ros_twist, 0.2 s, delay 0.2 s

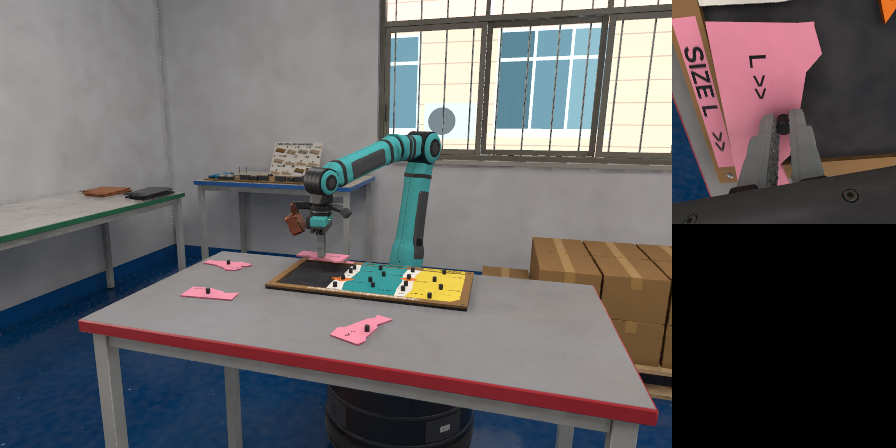R 438 -173 61, 0 0 -100, 99 13 0, 11. Base. Camera 1852 340 477, -93 -31 -21, -31 95 0

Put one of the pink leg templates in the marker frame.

twist: {linear: {x: 0.001, y: 0.003, z: -0.012}, angular: {x: -0.01, y: 0.01, z: 0.02}}
gripper: {position: 0.000}
cmd_vel: {linear: {x: 0.000, y: 0.000}, angular: {z: 0.00}}
